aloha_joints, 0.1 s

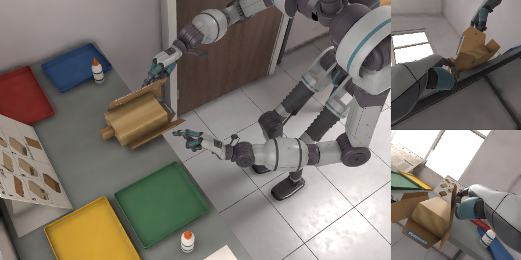R joints 20 43 -2 130 23 -38 22, 657 -278 890, 58 15 -80, 77 20 60, 0, tips 45 96 117, 40 137 149, 7 50 80. L joints 22 14 -26 103 -2 11 11, 649 -38 729, 78 -45 -44, -38 22 -90, 0, tips 44 -96 117, 40 -136 149, 8 -50 80. Torso joints 424. Base. Camera 1064 711 2030, -31 -50 -81, -87 49 3
[0.376, 0.239, -0.459, 1.790, -0.028, 0.190, 0.195, 0.00, 0.044, -0.096, 0.117, 0.040, -0.136, 0.149, 0.008, -0.050, 0.080, 0.348, 0.759, -0.034, 2.262, 0.399, -0.657, 0.390, 0.00, 0.045, 0.096, 0.117, 0.040, 0.137, 0.149, 0.007, 0.050, 0.080, 0.424, 0.000, 0.000, 0.000]

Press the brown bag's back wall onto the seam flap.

[0.386, 0.202, -0.472, 1.797, -0.040, 0.159, 0.176, 0.00, 0.045, -0.096, 0.117, 0.041, -0.136, 0.149, 0.008, -0.050, 0.081, 0.487, 0.740, -0.130, 2.302, 0.389, -0.917, 0.424, 0.00, 0.045, 0.096, 0.117, 0.040, 0.136, 0.149, 0.007, 0.050, 0.080, 0.425, 0.000, 0.000, 0.000]
